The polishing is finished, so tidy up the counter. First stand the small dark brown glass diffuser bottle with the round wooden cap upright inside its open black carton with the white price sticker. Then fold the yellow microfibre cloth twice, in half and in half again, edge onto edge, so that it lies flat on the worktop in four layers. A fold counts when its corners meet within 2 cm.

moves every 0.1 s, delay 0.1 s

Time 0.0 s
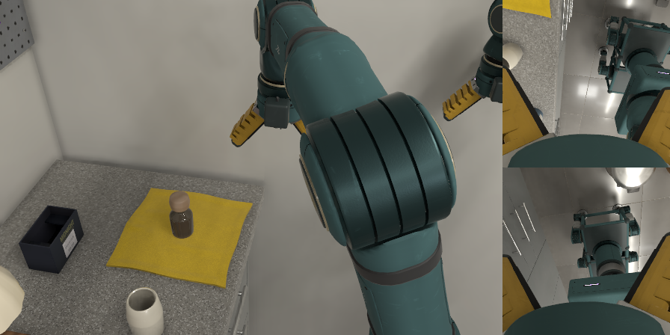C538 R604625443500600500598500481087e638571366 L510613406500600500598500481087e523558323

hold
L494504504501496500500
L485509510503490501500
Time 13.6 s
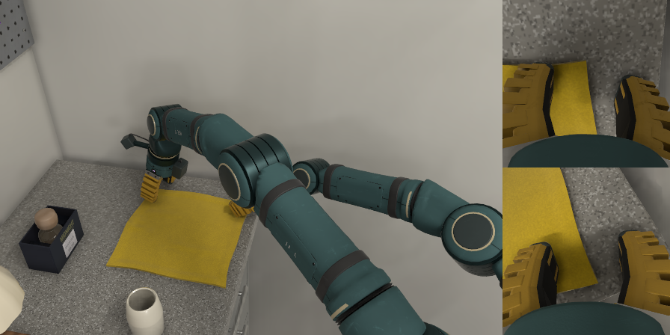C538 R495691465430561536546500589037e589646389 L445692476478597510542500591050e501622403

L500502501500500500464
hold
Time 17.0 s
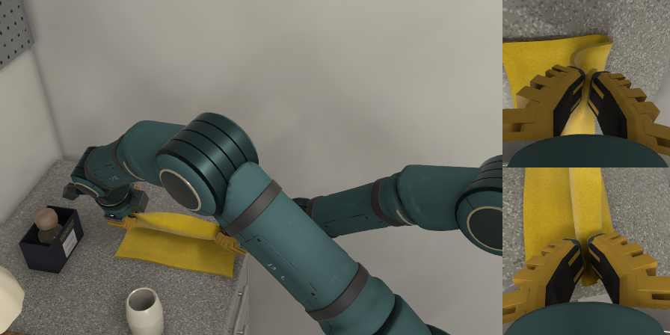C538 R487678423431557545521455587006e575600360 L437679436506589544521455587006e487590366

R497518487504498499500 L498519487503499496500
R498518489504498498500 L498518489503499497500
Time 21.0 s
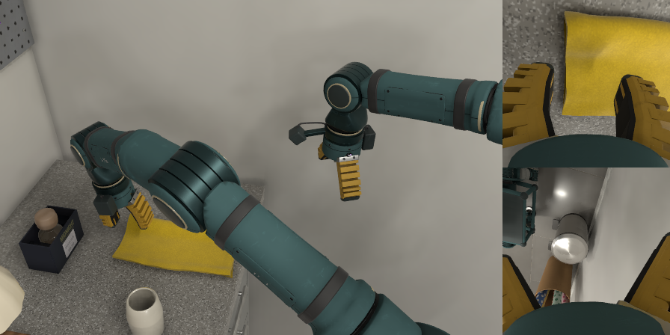C538 R540654438500600500478499598087e604597382 L436682438515599504597486480051e481607376

L519496496501500503500
L532493493501499505500
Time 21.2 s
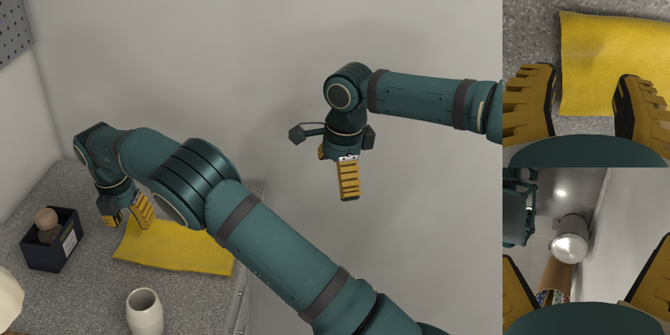C538 R540654438500600500478500598087e604597382 L439682437513599504597488480045e483602374

L542492491501500507500
L548492489502500507500
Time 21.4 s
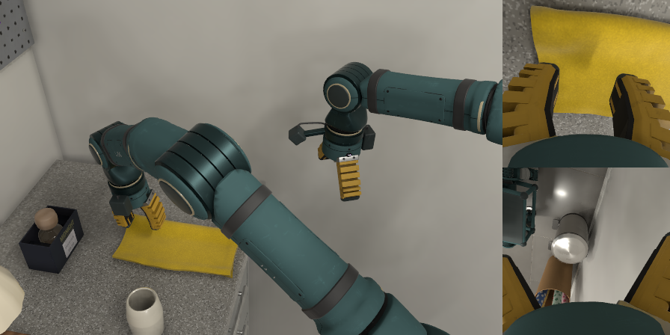C538 R540654438500600500478500598087e604597382 L448680436508600505598493480045e488593371

L549494488502500507500
L549498488501500507500
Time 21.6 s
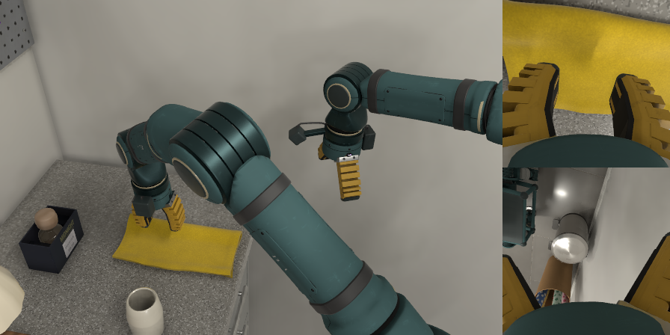C538 R540654438500600500478500598087e604597382 L458679433503600507598498480045e493585368

L551502489501500508500
L549505490501500507500
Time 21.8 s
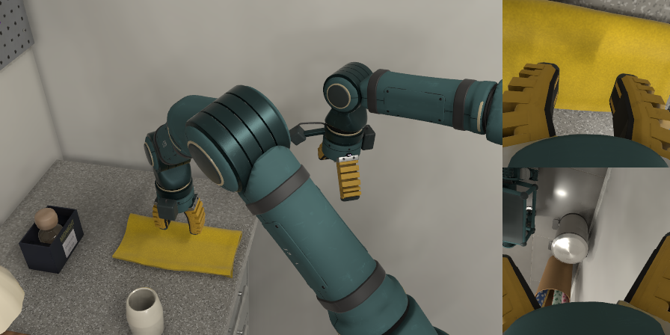C538 R540654438500600500478500598087e604597382 L469679431497600508598504480045e499579366

L548507490501500507500
L540507491501500506500
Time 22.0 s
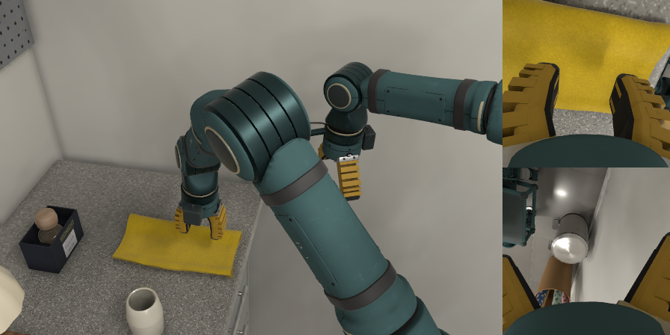C538 R540654438500600500478500598087e604597382 L479681429492599509598509480045e503576366

L532506493501500505500
L519504496
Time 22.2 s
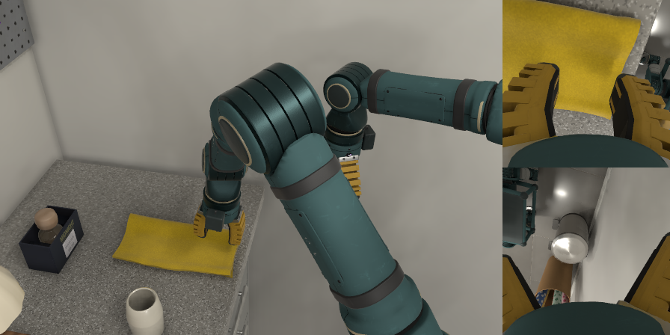C538 R540654438500600500478500598087e604597382 L484682428489599509597513480045e505574365

L508502498
hold
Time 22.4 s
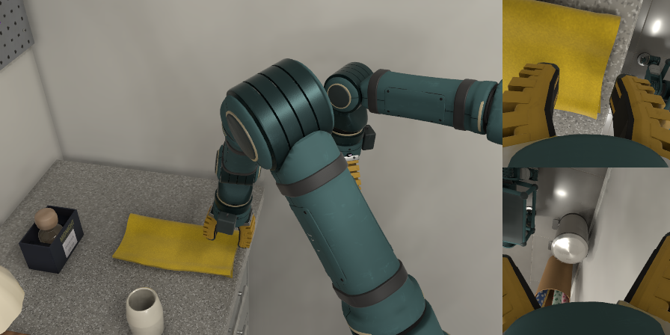C538 R540654438500600500478500598087e604597382 L488682427488599510597514480045e507573366

hold
L500501500
L500509500
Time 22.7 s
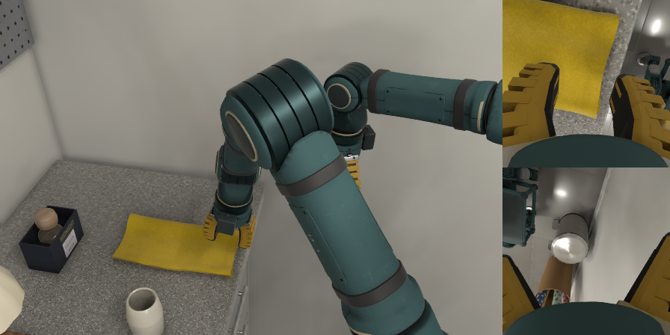C538 R540654438500600500478500598087e604597382 L488682427488599510597514480045e507573366

L499517500
L499519501
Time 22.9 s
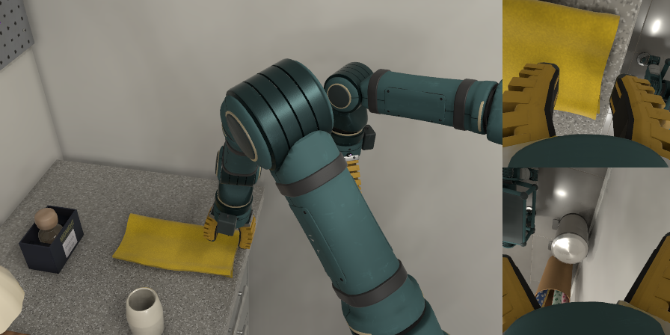C538 R540654438500600500478499598087e604597382 L488684427488599509597514480045e507574366

L499517500e494509508
L500513500e495507506
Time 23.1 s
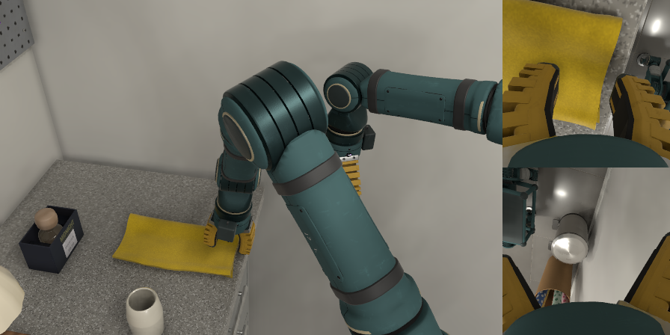C538 R540654438500600500478500598087e604597382 L487689427488599509597514480045e505576369

L500511499e497506506
L500506500e499503504
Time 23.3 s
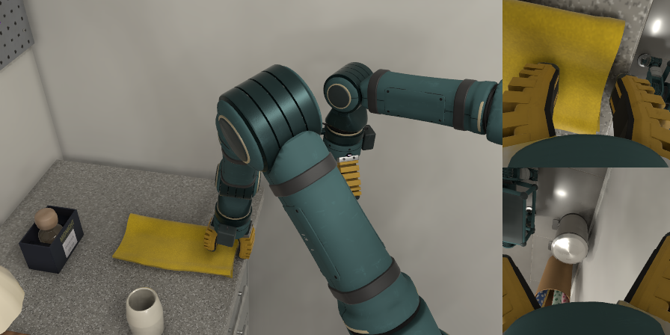C538 R540654438500600500478499598087e604597382 L487691427488599509597514480045e504578371

Le499502502
hold
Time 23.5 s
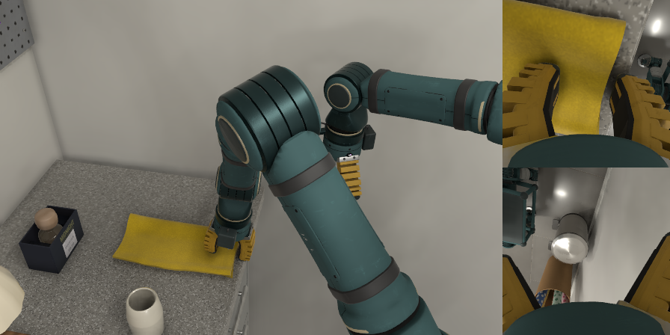C538 R540654438500600501478499598087e604597382 L488692427488599509597514480045e504578371

hold
L499503500500500501462
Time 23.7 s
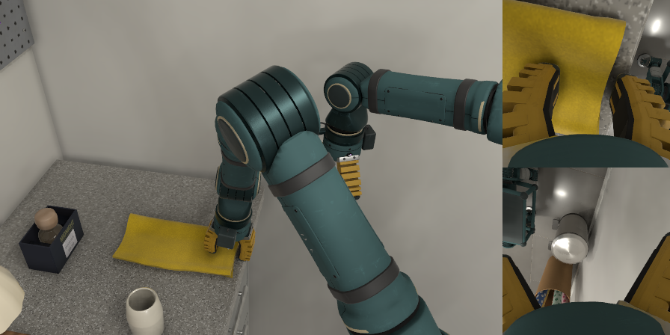C538 R540654438500600500478499598087e604597382 L488692427488599509597513480045e504578371

hold
hold
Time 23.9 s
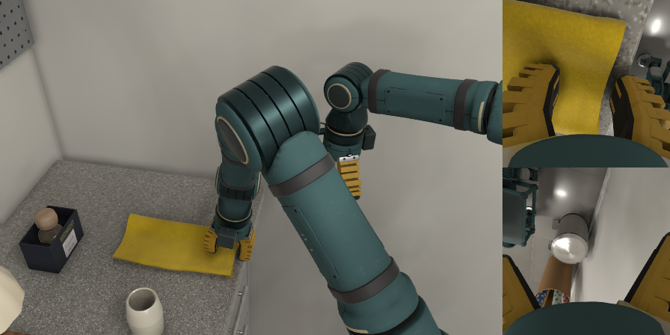C538 R540654438500600500478499598087e604597382 L488692427488599509597514480045e504578371

hold
hold
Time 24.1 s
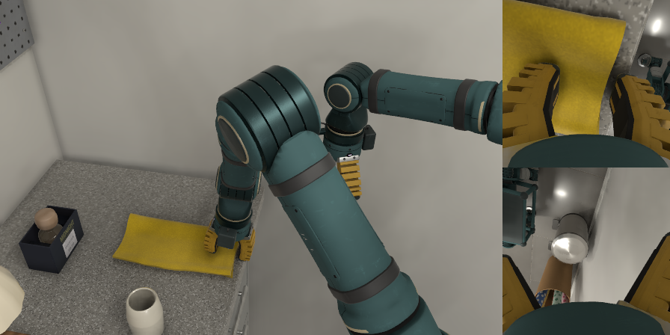C538 R540654438500600500478499598087e604597382 L488692427488599509597514480045e504578371

L497504501
hold
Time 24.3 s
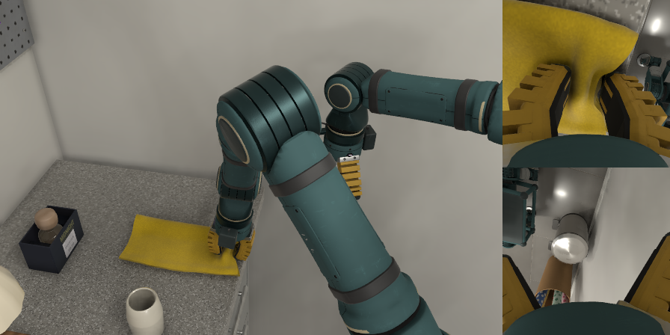C538 R541654438500600501478499598087e604597382 L488692427488599509597514480013e504578371

hold
hold
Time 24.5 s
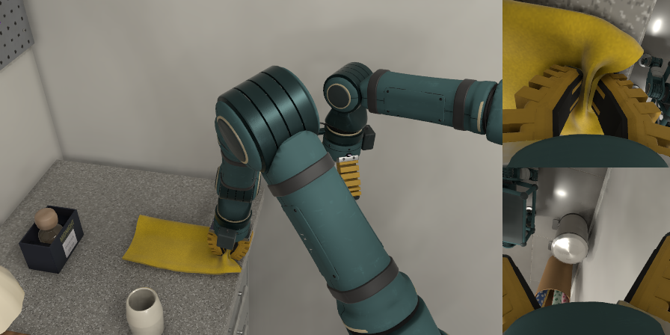C538 R540654438500600500478499598087e604597382 L487692427488599509597514480009e504578371

hold
L496490502500500497500
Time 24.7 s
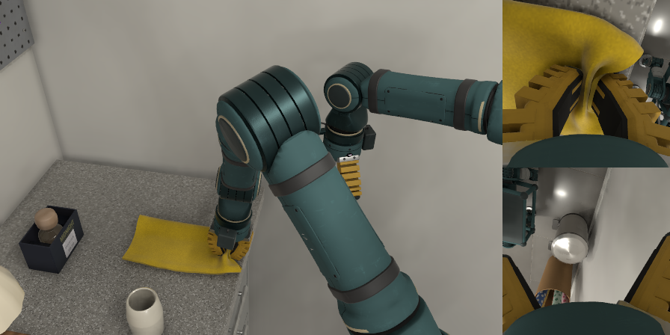C538 R540654438500600500478499598087e604597382 L487692427487599509597514480009e504578371

L492479502499500495500
L490474502499500495500
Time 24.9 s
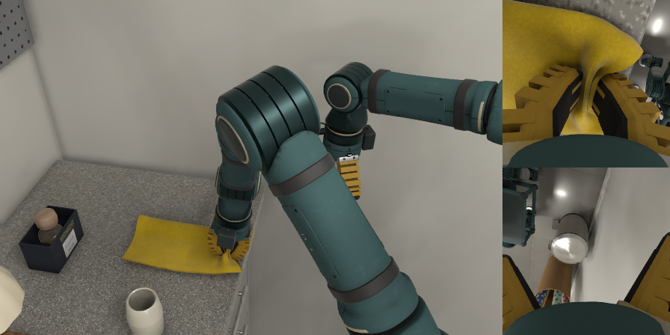C538 R540654438500600500478500598087e604597382 L486689428490599509597512480008e503577368

L492477502499500496500
L496486502500500497500
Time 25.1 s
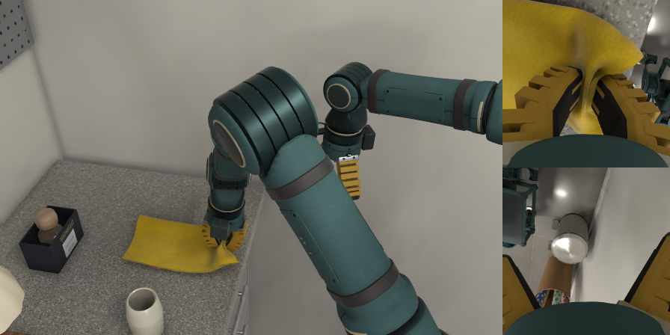C538 R540654438500600500478500598087e604597382 L485685428492599508598509480008e503576367

hold
hold
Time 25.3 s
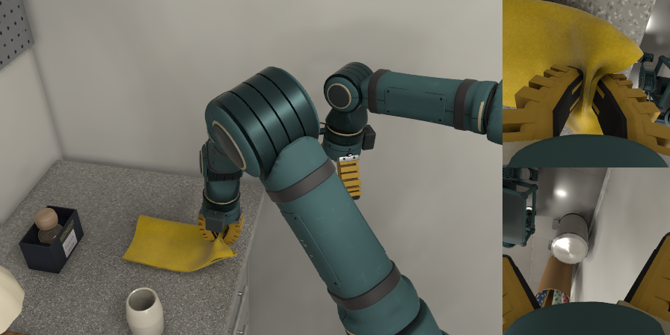C538 R540654438500600500478500598087e604597382 L484682428495600508598507480008e503575365

hold
hold
L487493502498500494500
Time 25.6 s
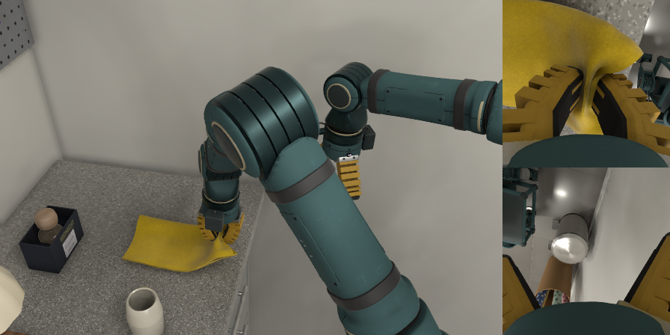C538 R540654438500600500478500598087e604597382 L484682428495600508598507480008e503575365

L475485505497500487500
L467481507496500483500
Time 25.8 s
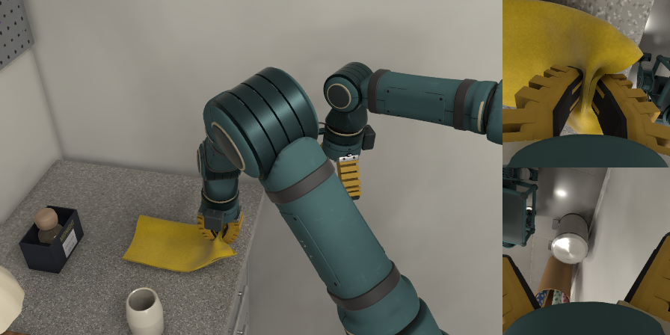C538 R540654438500600500478500598087e604597382 L482681428497600507598504480008e502576365

L467483508496500482500
L466488508496500481500
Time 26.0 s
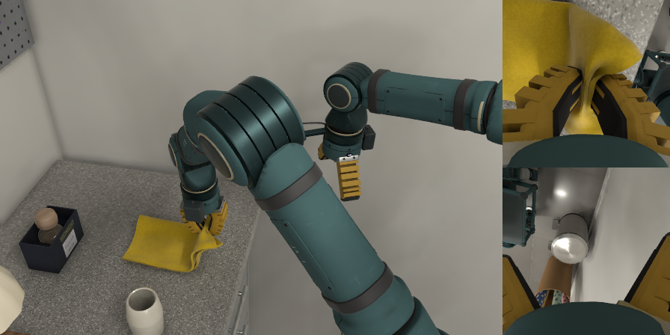C538 R540654438500600500478499598087e604597382 L475677430509599505598492480008e498579365

L466496508497500481500
L465504508496500481500
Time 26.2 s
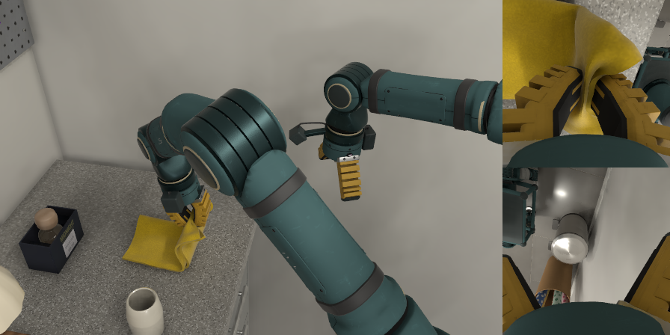C538 R540654438500600501478499598087e604597382 L468674431523597502596478481008e493584366

L466509508496500482500
L471514506496500484500
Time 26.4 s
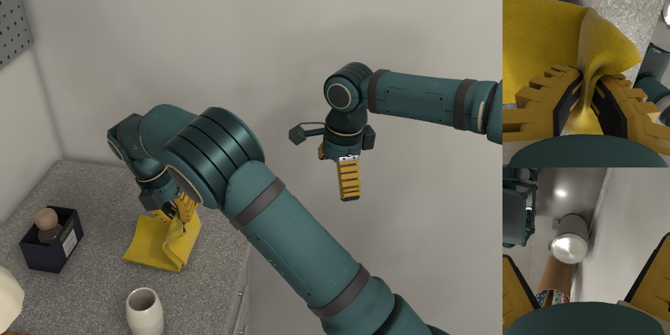C538 R540654438500600501478499598087e604597382 L461674433536593500592465481007e487593370

L477518505497500487500
L483521503498500491500
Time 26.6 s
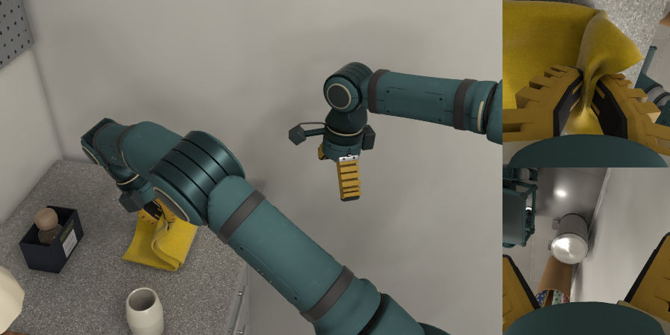C538 R540654438500600501478499598087e604597382 L453677434549587497586451483007e480609375

L487520503498500493500
L493513502
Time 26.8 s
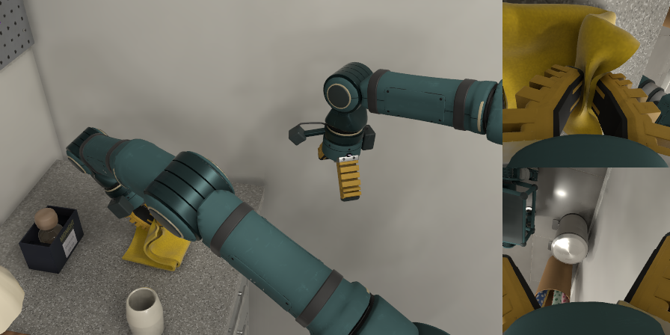C538 R540654438500600501478499598087e604597382 L450681435554584496583446483007e478618378

hold
L500500500
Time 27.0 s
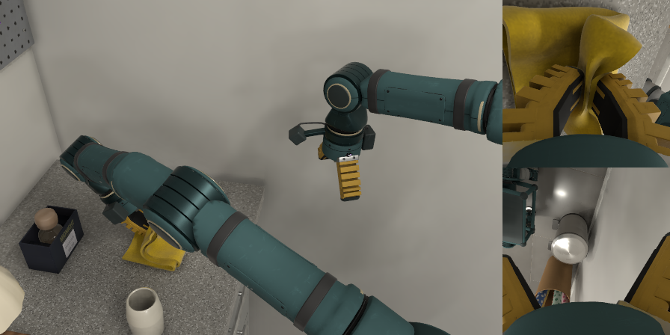C538 R540654438500600500478500598087e604597382 L449684435556583495581444484007e477620379

hold
L500501500
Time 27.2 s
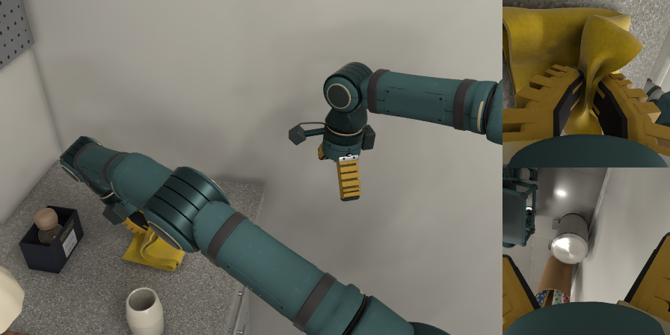C538 R540654438500600501478499598087e604597382 L449683435556583495581444483007e477620379

hold
hold
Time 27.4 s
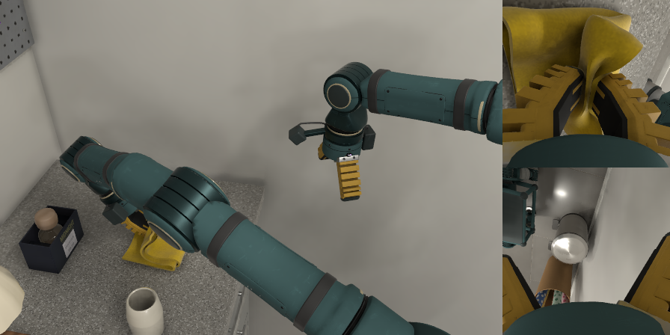C538 R540654438500600500478500598087e604597382 L449684435556583495581444484007e477620379

L500500500500500500533
hold
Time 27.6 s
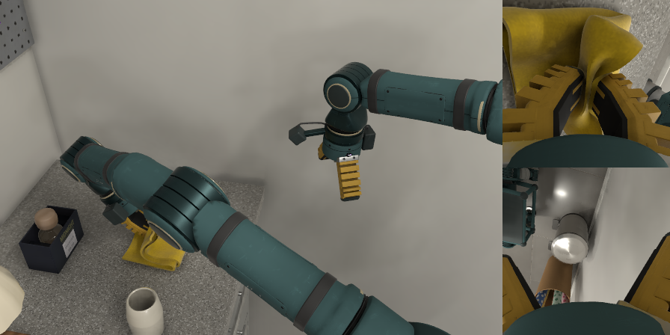C538 R540654438500600500478500598087e604597382 L449684435556583495581444484007e477620379

hold
hold
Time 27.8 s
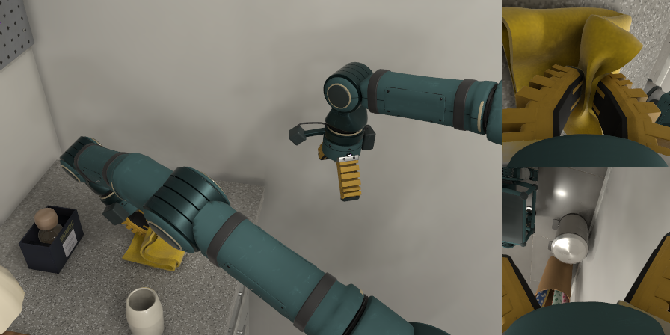C538 R540654438500600500478500598087e604597382 L449684435556583495581444484017e477620379

hold
hold
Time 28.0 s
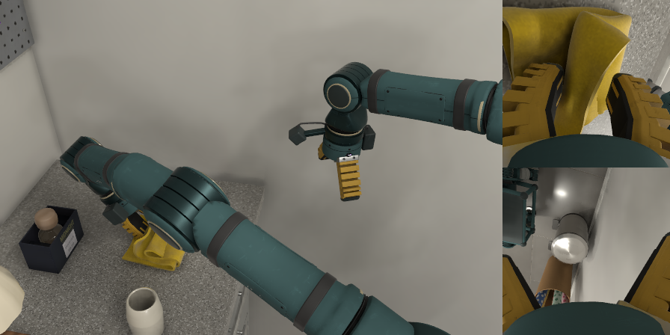C538 R540654438500600500478500598087e604597382 L449684435556583495581444483041e477620379

hold
hold
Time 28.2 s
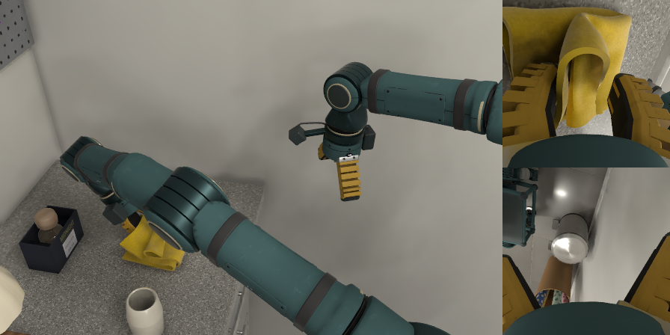C538 R540654438500600500478500598087e604597382 L449684435556583495581444484042e477620379

hold
L491491501501500502500
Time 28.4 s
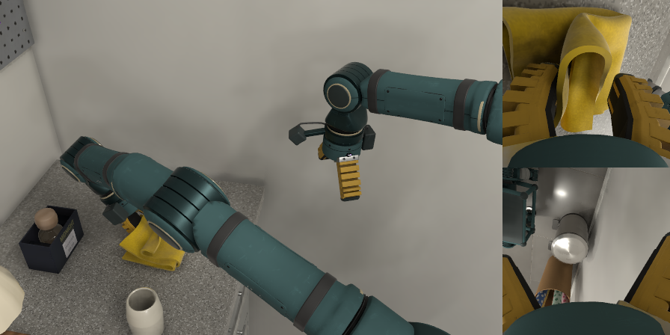C538 R540654438500600500478500598087e604597382 L449684435556583495581444484042e477620379

L483482502501500505500
L478476503501500511500
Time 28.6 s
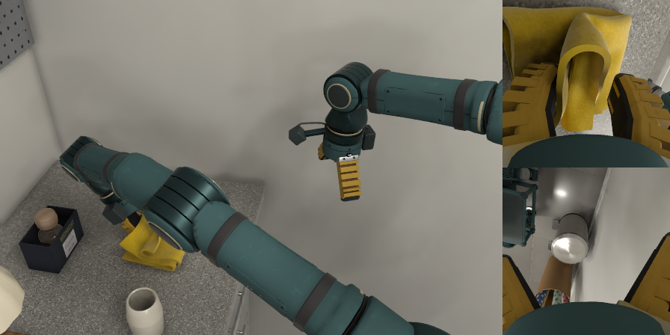C538 R540654438500600500478500598087e604597382 L446681435554584496582446483042e478620379

L480477503501500517500
L490480504502501523500
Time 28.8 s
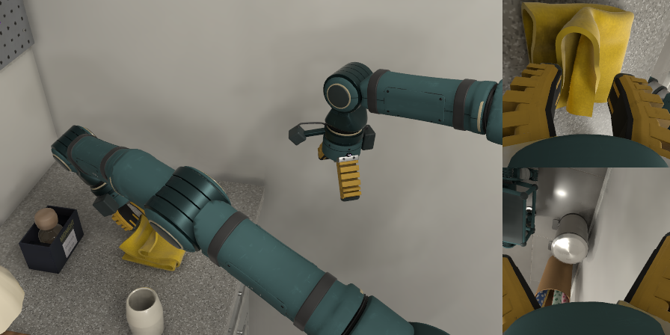C538 R540654438500600500478500598087e604597382 L442677436547588496587453483042e479617379

L503486505503501527500
L518491506503501528500
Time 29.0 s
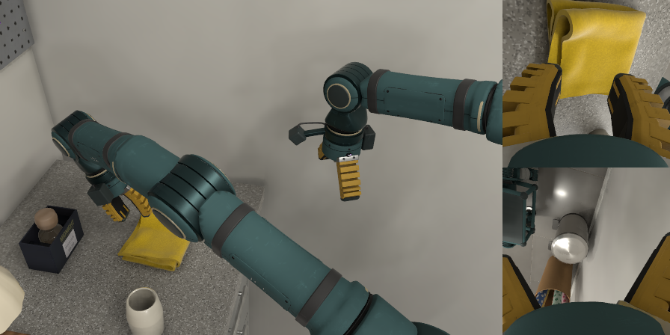C538 R540654438500600500478500598087e604597382 L440673437531595497593469482042e483605377

L527496506503501526500
L523499505502501518500
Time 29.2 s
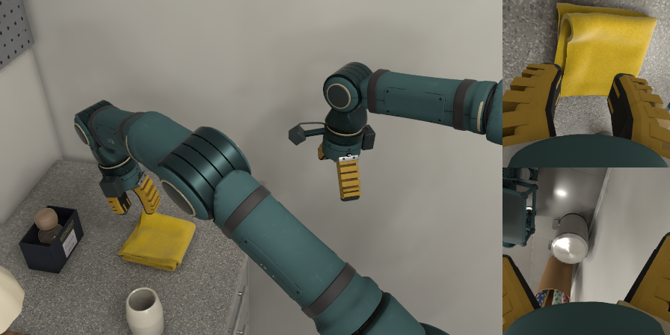C538 R540654438500600500478500598087e604597382 L445672438512599499597488481042e490594375

hold
hold
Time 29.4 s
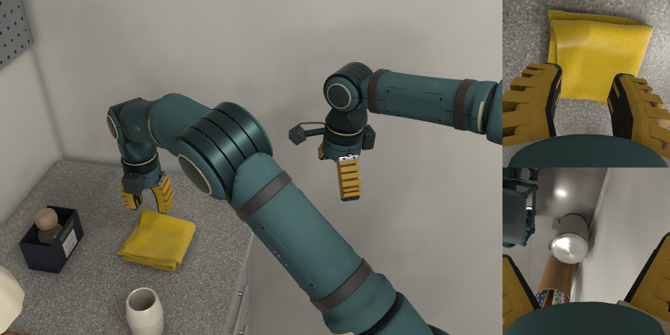C538 R540654438500600500478500598087e604597382 L449671439500600500598500480042e493590374

hold
R500500500
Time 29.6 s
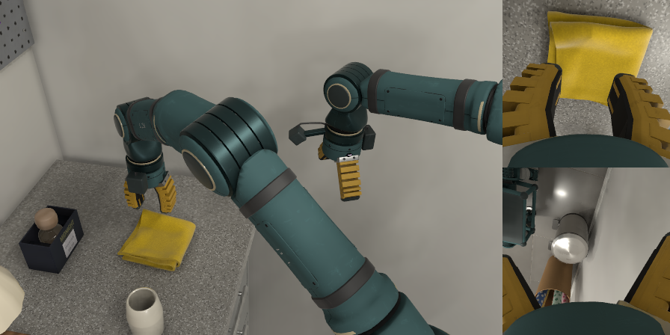C538 R540654438500600500478500598087e604597382 L449672439500600500598500480042e493590374

L501500500
L501503502
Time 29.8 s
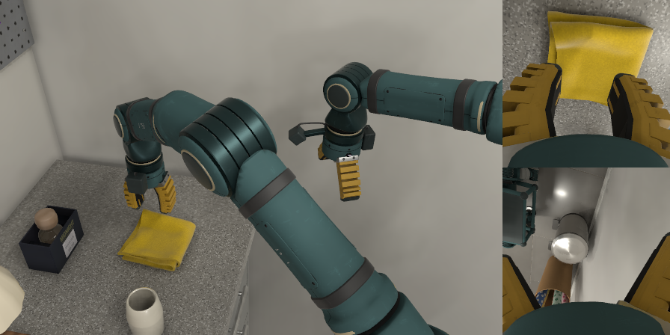C538 R540654438500600500478500598087e604597382 L449671439500600500598500480042e493590374

L501510508e496508504
L502518513
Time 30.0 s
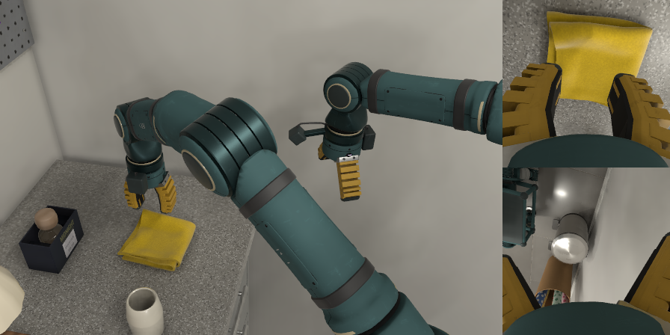C538 R540654438500600500478499598087e604597382 L449672440500600500598500480042e492592375

L502525512
L502528509
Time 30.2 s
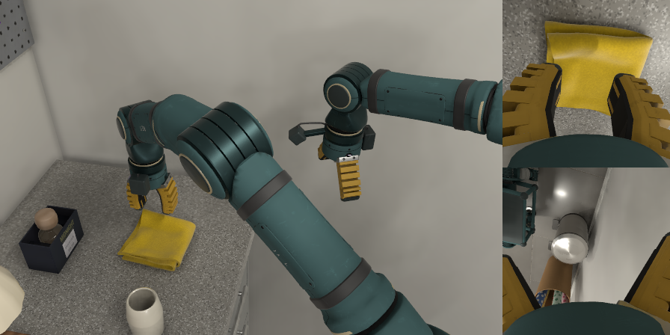C538 R540654438500600500478499598087e604597382 L449675442500600500598500480042e491593376

L501527504
L500525502
